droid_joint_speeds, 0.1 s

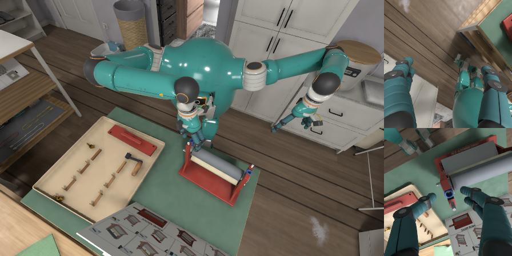R joints 129 43 -73 98 112 -90 30, 423 26 211, 3 9 -100, 57 82 9, 50, tips 0 -32 146, 12 31 147, -12 40 147. L joints 113 137 -73 136 -62 98 -38, 240 420 182, 0 0 -100, 42 -91 0, 126, tips 0 75 145, 12 -74 147, -12 -74 147. Torso joints 426. Base. Camera 777 82 782, -58 -9 -81, -21 98 5

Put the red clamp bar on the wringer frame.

[0.00, 0.00, 0.00, 0.00, 0.00, 0.00, 0.00, 0.63, 0.000, 0.000, 0.000, 0.000, 0.000, 0.000, 0.000, -0.019, 0.004, 0.00, 0.00, 0.00, 0.00, 0.00, 0.00, 0.00, 0.00, 0.000, 0.000, 0.000, 0.000, 0.000, 0.000, 0.000, 0.000, 0.000, 0.000, 0.000, 0.000, 0.00]
